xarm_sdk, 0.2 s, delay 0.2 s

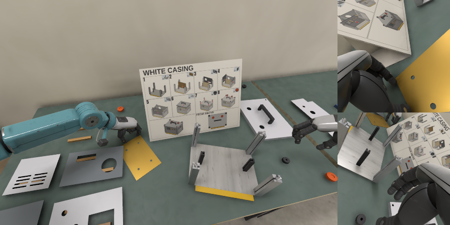R 458 -400 991, 0 0 -100, 35 94 0, 45, tips 15 17 125, 24 76 125, 6 77 125. L 477 222 865, 0 0 -100, -70 71 0, 26, tips 15 -18 124, 15 -75 125, 6 -44 74. Base. Head 8 46. Camera 132 11 1408, 68 10 -72, 14 -99 0
right.set_servo_cartesian([458.0, -400.1, 990.8, -179.9, 0.2, 159.7])
right.set_gripper_position(395)
right.move_thumb(15.2, 16.9, 124.7)
right.move_index(23.7, 76.3, 125.4)
right.move_middle(6.0, 76.7, 125.0)
left.set_servo_cartesian([476.8, 222.4, 864.6, -179.9, 0.2, -135.2])
left.set_gripper_position(230)
left.move_thumb(15.1, -18.5, 124.3)
left.move_index(14.8, -75.3, 125.2)
left.move_middle(6.1, -43.6, 74.3)
base.move(0.0, 0.0, 0.0)
head.move(8.2, 46.4)

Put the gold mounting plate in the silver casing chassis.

right.set_servo_cartesian([458.1, -400.1, 990.6, -179.9, 0.2, 159.7])
right.set_gripper_position(392)
right.move_thumb(15.3, 16.9, 124.8)
right.move_index(23.6, 76.4, 125.4)
right.move_middle(5.9, 76.8, 124.9)
left.set_servo_cartesian([439.9, 186.0, 862.6, -180.0, 0.1, -134.5])
left.set_gripper_position(228)
left.move_thumb(17.4, -18.6, 124.2)
left.move_index(15.6, -75.3, 125.3)
left.move_middle(6.1, -44.0, 74.6)
base.move(-0.1, -0.1, 0.0)
